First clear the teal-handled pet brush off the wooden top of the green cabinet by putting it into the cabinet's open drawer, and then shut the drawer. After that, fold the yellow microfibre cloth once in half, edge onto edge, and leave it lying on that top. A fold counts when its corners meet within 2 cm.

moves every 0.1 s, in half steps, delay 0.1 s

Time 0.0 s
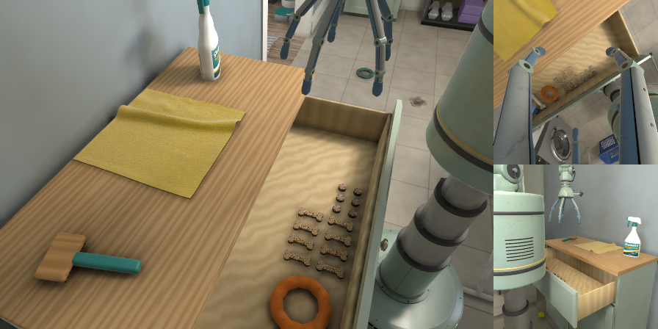C547 R540586389500600500593500464182t500400692i595469692m559581692r441581692l405469692e568465401

hold
R492500493500500503500t500506500i494502500m497495500r503495500l506502500
R478498481501498504500t500512500i489504500m493491500r507491500l511504500
R462496466502496509500t500511500i489504500m493491500r507491500l511504500
R445496454500494513500t500508500i490503500m494491500r506491500l510503500
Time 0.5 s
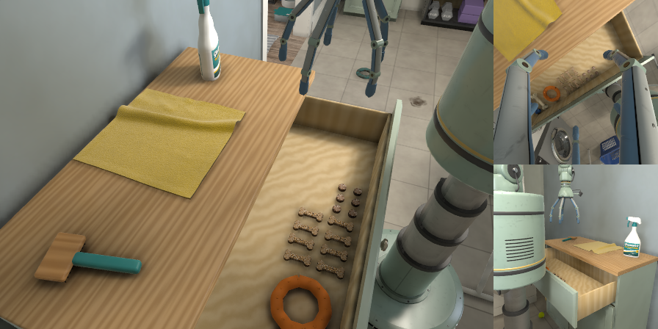C547 R537586387498600500593502464169t500409692i586472692m553573692r447573692l414472692e567465400

R433496446499494516500t500506500i490503500m494491500r506491500l510503500
R425494439502494519500t500505500i490503500m494491500r506491500l510503500
R420494435501494522500t500506500i490503500m494491500r506491500l510503500
R422494434500494520500t500507500i490503500m494491500r506491500l510503500
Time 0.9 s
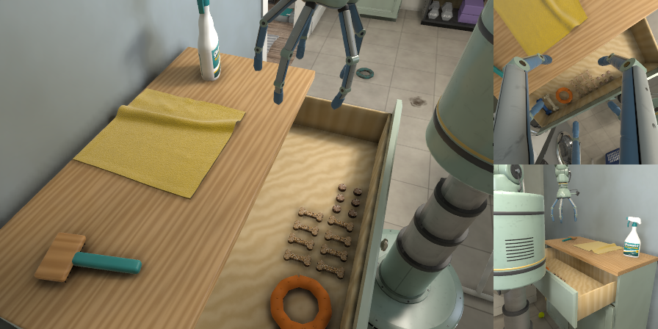C547 R522584375487599501594513469146t500418692i574476692m545563692r455563692l426476692e562465389

R424496437500492520500t500508500i489503500m494491500r506491500l510503500
R420494435501492522500t500508500i489503500m493491500r507491500l511503500
R417492435501494522500t500509500i489503500m493491500r507491500l511503500
R420494435500494520500t500509500i489504500m493491500r507491500l511504500
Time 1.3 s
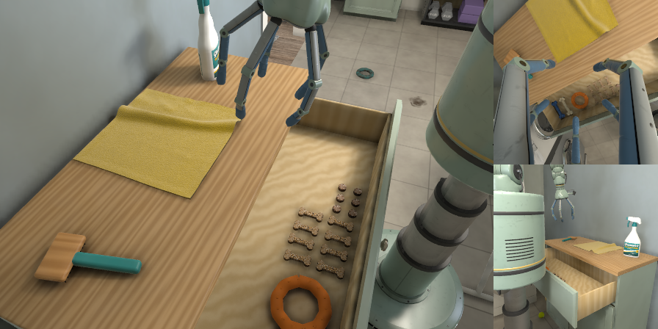C547 R504583361474597501593525474120t500428692i560480692m537551692r463551692l439480692e556467376

R421496437500492523500t500509500i489504500m493491500r507491500l511504500
R421494437500492523500t500509500i489504500m493491500r507491500l511504500
R423496436501494522500t500510500i489504500m493490500r507490500l511504500
R419496434501494522500t500510500i488504500m493490500r507490500l512504500
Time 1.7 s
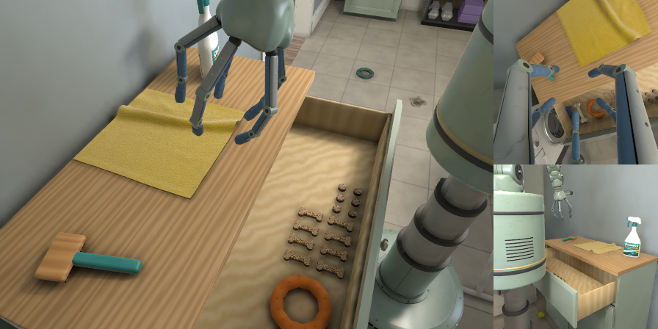C547 R487582347462592499590537479093t500440692i547485692m529540692r471540692l453485692e551471363

R419494434500492523500t500511500i489504500m493490500r507490500l512504500
R420492435500492523500t500512500i495502500m497496500r503495500l505502500
R420494438501492522500t500512500i496501500m497497500r503497500l504501500
R417494435501494522500t500512500
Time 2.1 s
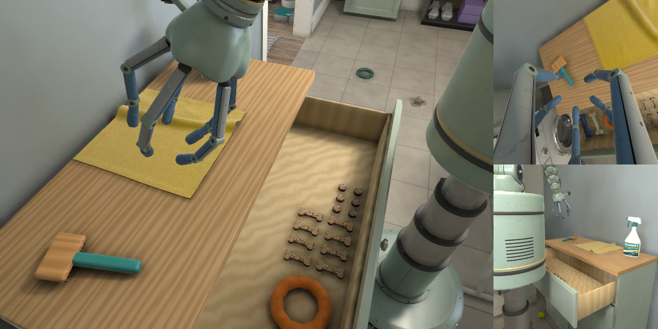C547 R469581333450586498585549483067t500455692i535488692m522530692r478530692l465489692e547478351

R424498440501494522500t500504499i491503498m494492498r506492498l509503498
R431494447500494520500t500512496i480506494m488483494r512483494l520506494
R445498459501496517500t500504499i497501499m498497499r502497499l503501499
R458496472500496513500t500501501i508497502m505507502r495507502l492497502
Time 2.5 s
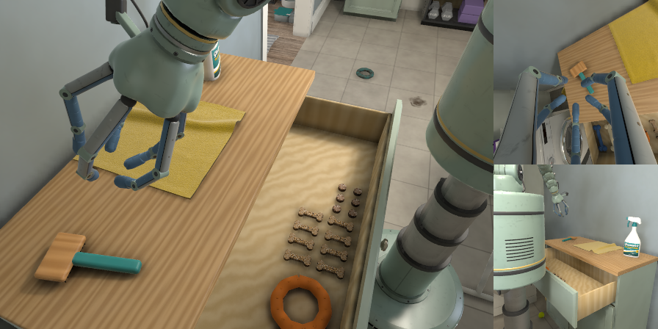C547 R454579320440580495579559487039t500468689i521493688m513518688r487518688l479493688e542487340

R475500487500498507500t500496502
R486498498
hold
R500500500500500503500
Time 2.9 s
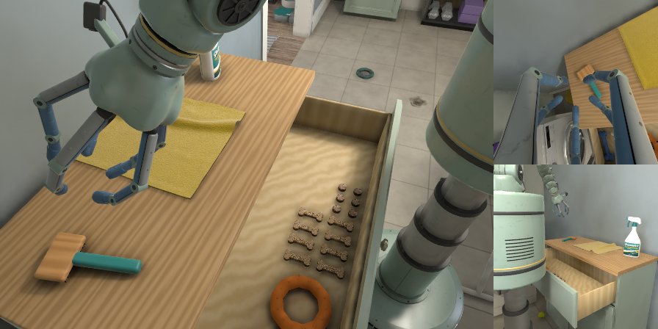C547 R449579317437577495577563488057t500465691i533489691m521528691r480528691l467489691e541491337

hold
hold
hold
hold
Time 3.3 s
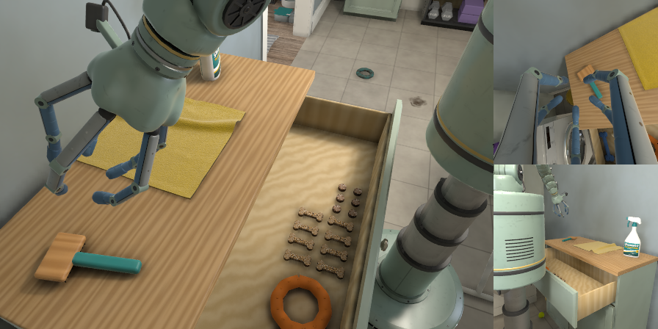C547 R449579317436577495577563488058t500465691i534489691m521528691r479528691l466489692e541491337

hold
R500506500e498506501
R500520500e498518501
R500534503e498532501
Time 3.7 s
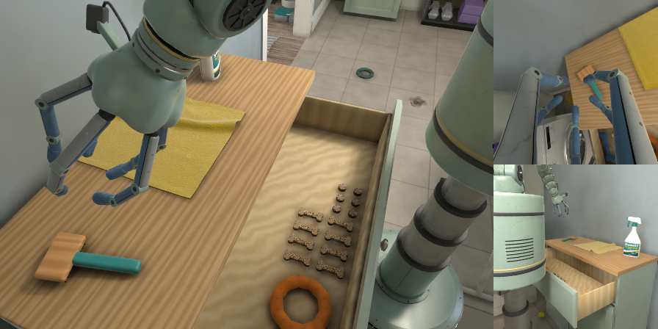C547 R449580317436577495576563488058t500465691i534489691m521528691r479528691l466489692e541491337

R500542500e500540500
R500546500e499544498
R499542498e499540498
R499536498e499536498
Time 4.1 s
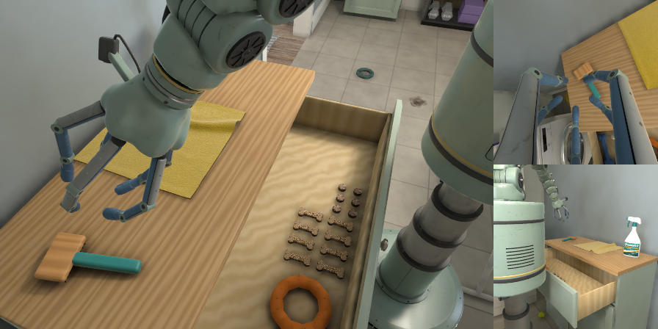C547 R449590318436577495577563488058t500465691i534489691m521528691r479528691l466489692e541499337

R500532500e500534500
R500536500e500536500
R500534500e500534500
R502534499e500534500
